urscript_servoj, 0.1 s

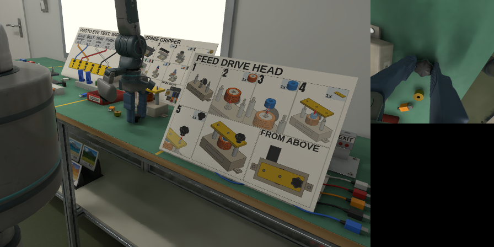R joints -2 52 119 -1 9 -89, 475 13 17, 0 0 -100, -100 -2 0, 37. Torso joints 306. Base. Camera -149 -643 364, 77 53 -37, 59 -81 6
servoj([-0.0315, 0.9099, 2.0768, -0.0165, 0.1496, -1.5467])
rq_move(151)
set_torso([0.306])
set_base([0.000, 0.000, 0.0000])

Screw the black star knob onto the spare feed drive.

servoj([-0.0316, 0.9107, 2.0758, -0.0165, 0.1509, -1.5467])
rq_move(157)
set_base([0.000, 0.000, 0.0003])
